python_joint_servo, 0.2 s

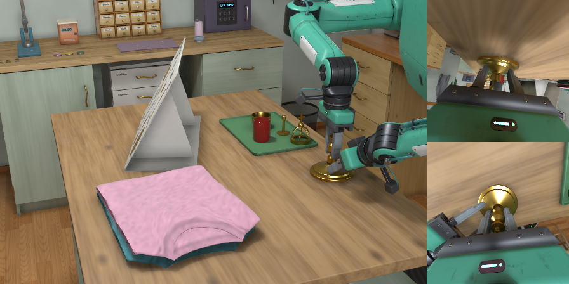R joints 90 -17 -99 85 -89 81 88, 398 251 62, 1 1 -100, 23 -97 0, 29. L joints 75 94 -110 134 111 -19 -56, 381 282 33, 36 -71 -61, 89 46 0, 45. Torso joints 570. Camera 639 1605 646, 4 -92 -38, -100 -4 -2
right.servo_j([1.579, -0.297, -1.728, 1.478, -1.562, 1.407, 1.539])
right.gripper.move(0.029)
left.servo_j([1.301, 1.645, -1.914, 2.340, 1.942, -0.333, -0.977])
left.gripper.move(0.045)
torso.move(0.570)

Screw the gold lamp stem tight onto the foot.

right.servo_j([1.582, -0.299, -1.729, 1.475, -1.557, 1.411, 1.891])
right.gripper.move(0.023)
left.servo_j([1.293, 1.635, -1.918, 2.334, 1.908, -0.329, -0.952])
